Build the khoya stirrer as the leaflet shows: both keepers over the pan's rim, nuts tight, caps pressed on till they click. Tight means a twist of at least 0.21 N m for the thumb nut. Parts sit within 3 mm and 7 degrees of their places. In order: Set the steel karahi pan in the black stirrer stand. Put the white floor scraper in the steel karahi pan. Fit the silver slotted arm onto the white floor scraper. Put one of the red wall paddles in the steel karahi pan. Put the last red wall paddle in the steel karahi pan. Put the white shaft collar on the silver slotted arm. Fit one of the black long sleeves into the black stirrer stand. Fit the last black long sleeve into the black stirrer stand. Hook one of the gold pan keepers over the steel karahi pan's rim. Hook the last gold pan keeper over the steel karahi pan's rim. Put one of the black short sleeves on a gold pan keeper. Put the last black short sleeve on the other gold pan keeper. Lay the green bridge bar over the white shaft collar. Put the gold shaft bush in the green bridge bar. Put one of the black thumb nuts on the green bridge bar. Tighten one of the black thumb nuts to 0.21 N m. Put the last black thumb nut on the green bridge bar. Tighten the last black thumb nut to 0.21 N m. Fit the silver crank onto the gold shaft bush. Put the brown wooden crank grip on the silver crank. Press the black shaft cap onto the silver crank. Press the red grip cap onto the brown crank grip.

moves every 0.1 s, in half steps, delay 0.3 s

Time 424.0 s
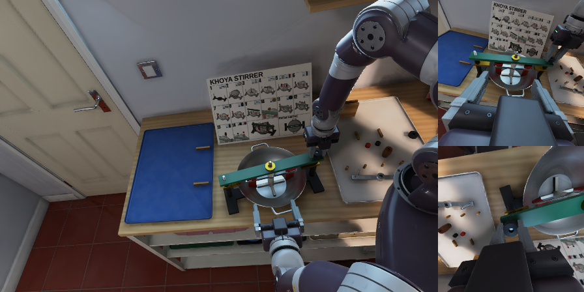C553 R552696375500600500400500496029e563572358 L510680325494540592600500506094e531592255

R501500498500572500500
R503500500500572500500
R503500500500570500500
R501500498500570500500
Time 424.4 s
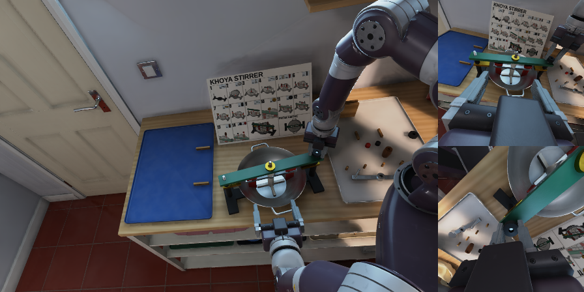C553 R552696375500600500411500545029e563572358 L510680325494540592600500506094e531592255

R501502498500572500500
R501502498500572500500
R501502498500570500500
R501502498500570500500e501504496 Le499500502
